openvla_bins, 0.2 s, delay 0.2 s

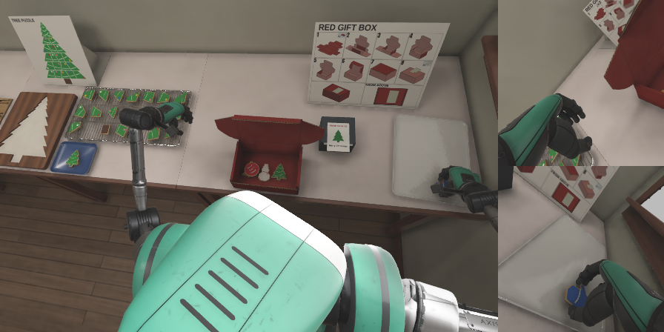R 648 65 901, 16 37 92, 30 -90 31, 43, tips 16 17 125, 23 71 125, 6 79 126, -10 42 57, -21 41 52. L -225 -139 941, 13 37 92, -46 84 -28, 36, tips 15 -22 124, 21 -72 126, 4 -72 125, -12 -73 121, -27 -75 109. Base. Camera 1764, -12 -37 -92

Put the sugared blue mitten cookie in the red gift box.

121 122 120 128 128 128 76 128 128 128 128 128 128 128 128 128 128 128 128 128 128 128 128 128 128 128 128 128 96 128 128 128 128 128 128 128 128 128 128 128 128 128 128 128 128 128 128
